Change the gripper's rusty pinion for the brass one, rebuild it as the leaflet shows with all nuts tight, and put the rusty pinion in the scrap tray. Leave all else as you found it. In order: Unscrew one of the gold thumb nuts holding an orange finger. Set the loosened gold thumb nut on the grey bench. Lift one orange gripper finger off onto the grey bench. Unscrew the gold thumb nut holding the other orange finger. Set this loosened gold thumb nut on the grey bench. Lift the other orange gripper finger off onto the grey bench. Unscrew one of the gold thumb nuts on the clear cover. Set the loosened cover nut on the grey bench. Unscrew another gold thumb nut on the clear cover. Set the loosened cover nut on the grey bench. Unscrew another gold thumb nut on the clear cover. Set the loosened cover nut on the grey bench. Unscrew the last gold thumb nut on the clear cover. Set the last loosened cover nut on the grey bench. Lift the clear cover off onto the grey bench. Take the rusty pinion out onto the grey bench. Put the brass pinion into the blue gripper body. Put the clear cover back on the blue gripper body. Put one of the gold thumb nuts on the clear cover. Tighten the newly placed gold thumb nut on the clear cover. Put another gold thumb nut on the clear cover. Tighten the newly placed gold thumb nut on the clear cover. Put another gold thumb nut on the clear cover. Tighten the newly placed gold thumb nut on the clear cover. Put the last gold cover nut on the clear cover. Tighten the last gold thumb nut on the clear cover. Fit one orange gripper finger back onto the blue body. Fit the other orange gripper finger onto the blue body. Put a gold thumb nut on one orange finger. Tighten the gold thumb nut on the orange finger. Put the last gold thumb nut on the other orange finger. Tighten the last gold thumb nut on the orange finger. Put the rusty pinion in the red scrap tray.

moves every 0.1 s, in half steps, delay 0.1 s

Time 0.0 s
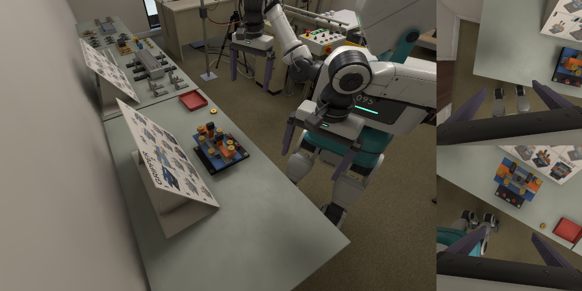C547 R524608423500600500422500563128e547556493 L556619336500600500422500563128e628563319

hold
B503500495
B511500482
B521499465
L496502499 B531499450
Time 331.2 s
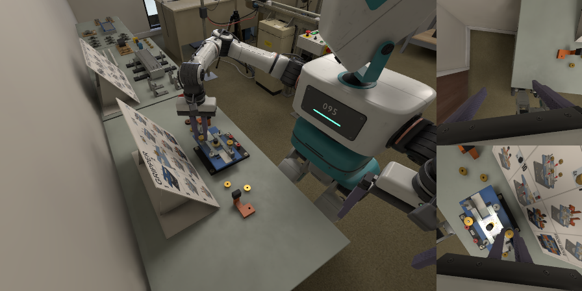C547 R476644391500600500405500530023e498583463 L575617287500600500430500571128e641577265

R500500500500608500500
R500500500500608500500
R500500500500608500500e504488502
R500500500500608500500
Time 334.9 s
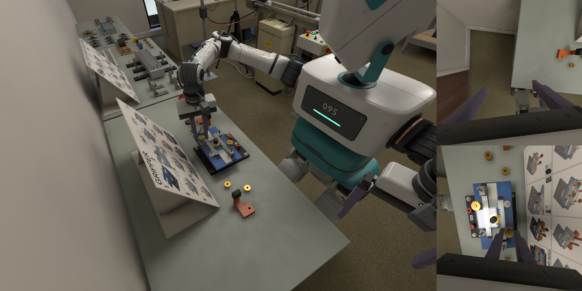C547 R476644391500600500419500441029e498585463 L575617287500600500430500571128e641577265

R500500500500382500500e498508500
R500500502500384500500
R500500502500384500500
R500500500500384500500e498506498
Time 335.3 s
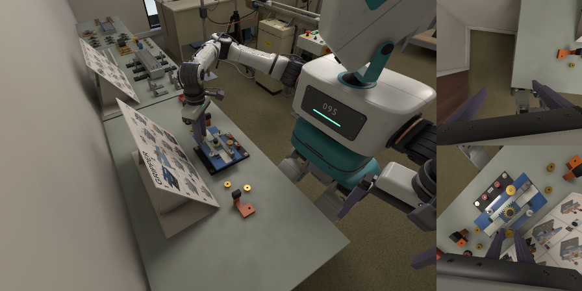C547 R476644391500600500484500401029e497588463 L575617287500600500430500571128e641577265

R500500498500384500500
R500498498500382500500
R500500500500408500500e498504498
R498500502500456500500
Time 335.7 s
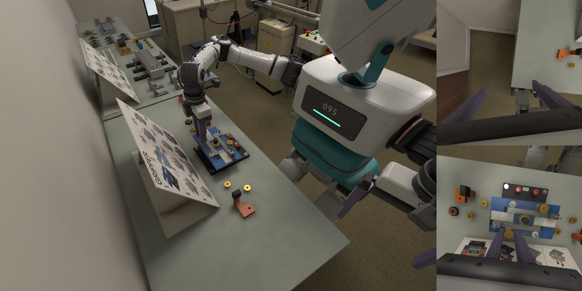C547 R476644391500600500565500424029e497589462 L575617287500600500430500571128e641577265

R500500500
R500500500
hold
R500500500500500500471
hold
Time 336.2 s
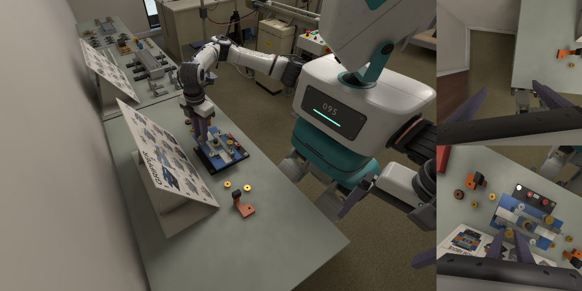C547 R476644391500600500573500431029e497589462 L575617287500600500430500571128e641577265

hold
hold
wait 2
R500500500500526500500
R500500500500568500500
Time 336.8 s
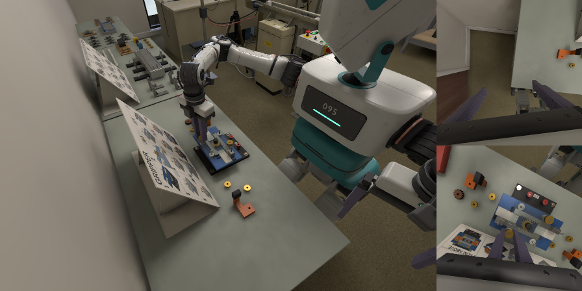C547 R476644391500600500571500430023e497589462 L575617287500600500430500571128e641577265

R500500500500598500500e502492500
R500500500500606500500
R500500500500608500500
R500500500500608500500e504488502
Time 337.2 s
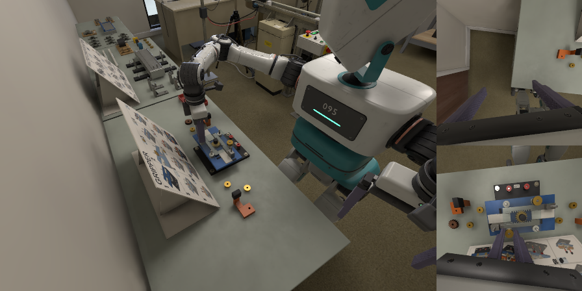C547 R476644391500600500507500400023e497588463 L575617287500600500430500571128e641577265

R500500500500608500500
R500500500500608500500
R500500500500608500500e502492500
R500500500500608500500
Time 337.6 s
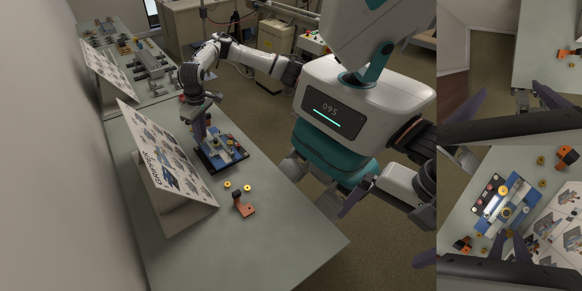C547 R476644391500600500432500427023e498586463 L575617287500600500430500571128e641577265

R500500500500608500500e504488500
R500500500500608500500
R500500500500608500500
R500500500500608500500e502490498
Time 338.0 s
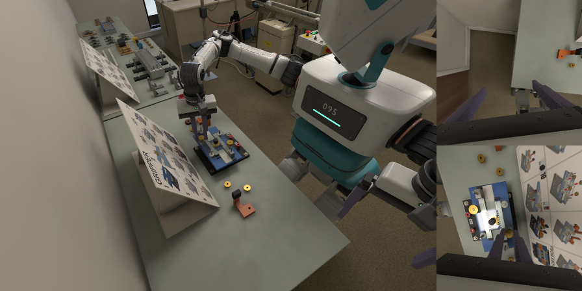C547 R476644391500600500400500500023e498584463 L575617287500600500430500571128e641577265

R500500500500608500500
R500500500500608500500
R500500500500608500500e504488500
R500500500500608500500
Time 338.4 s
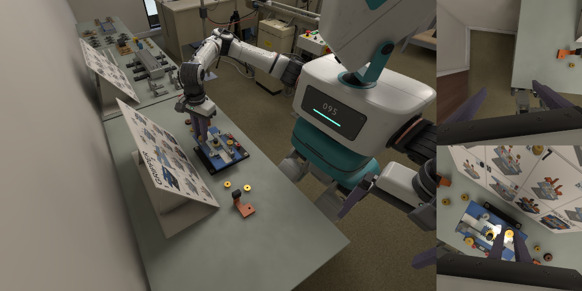C547 R476644391500600500432500573023e499582463 L575617287500600500430500571128e641577265

R500500500500608500500
R500500500500608500500e506486500
R500500500500608500500
R500500500500608500500
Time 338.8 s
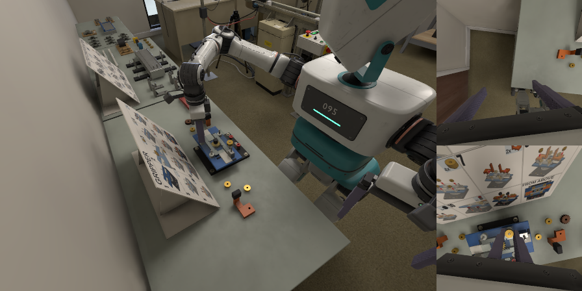C547 R476644391500600500517500599023e500579462 L575617287500600500430500571128e641578265

R500500500500608500500e506484500
R500500500500608500500
R500500500500608500500
R500500500500608500500
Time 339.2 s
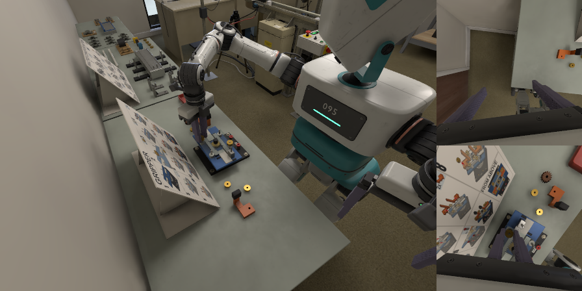C547 R476645391500600500578500563023e501577462 L575617287500600500430500571128e641577265

R500500500500584500510e506488500
R500500500500540500506
hold
hold
